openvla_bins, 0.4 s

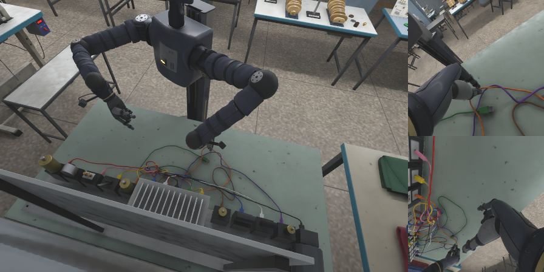R -328 -62 890, 83 56 9, -36 40 84, 71, tips 15 -12 123, 15 104 124, 6 43 74, -10 41 66, -22 40 59. L 34 56 949, 11 61 79, -31 77 -55, 0, tips 15 -40 126, 16 -54 126, 7 -45 63, -10 -42 56, -22 -41 51. Base. Camera 862, 5 -57 -82

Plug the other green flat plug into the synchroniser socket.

128 128 128 128 128 128 188 128 128 128 128 128 128 128 128 128 128 128 128 128 128 128 127 132 125 128 128 128 1 128 128 128 128 128 128 128 128 128 128 127 127 127 127 128 128 128 128
